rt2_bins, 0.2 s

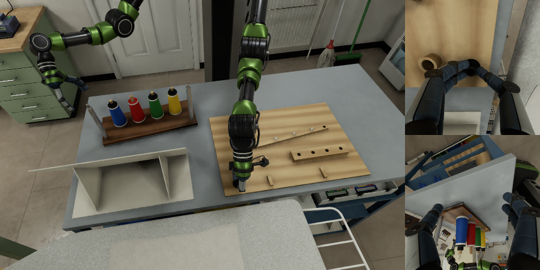R 715 -377 95, -11 40 -91, -96 -28 -1, 110, tips 0 -65 146, 12 62 147, -12 63 147. L 795 389 30, 0 0 -100, 90 44 0, 13, tips 0 15 145, 12 -14 146, -12 -17 147. Base. Camera 1182 448 813, -54 -27 -80, -40 92 -4

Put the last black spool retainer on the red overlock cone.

0 128 128 128 128 128 128 32 128 128 128 128 128 128 128 128 128 128 128 130 128 128 128 255 128 128 128 128 128 128 128 128 128 128 128 128
